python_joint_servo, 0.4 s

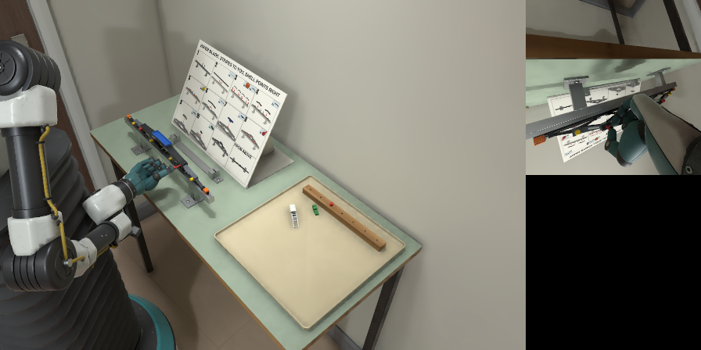R joints -43 10 102 -121 -35 7, 260 -316 110, 57 -76 30, 75 33 -58, 0, tips 18 35 107, 19 54 107, 7 44 64, -9 41 58, -20 38 54. Torso joints 451. Base. Camera -586 -714 916, 72 13 -68, 17 -98 0
arm.servo_j([-0.748, 0.170, 1.782, -2.106, -0.616, 0.130])
arm.gripper.move(0.000)
arm.move_thumb(0.018, 0.035, 0.107)
arm.move_index(0.019, 0.054, 0.107)
arm.move_middle(0.007, 0.044, 0.064)
arm.move_ring(-0.009, 0.041, 0.058)
arm.move_little(-0.020, 0.038, 0.054)
torso.move(0.451)
base.move(0.000, 0.000, 0.000)

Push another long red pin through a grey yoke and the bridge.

arm.servo_j([-0.734, 0.181, 1.776, -2.084, -0.611, 0.117])
arm.move_thumb(0.019, 0.041, 0.103)
arm.move_index(0.020, 0.049, 0.104)
arm.move_ring(-0.010, 0.040, 0.058)
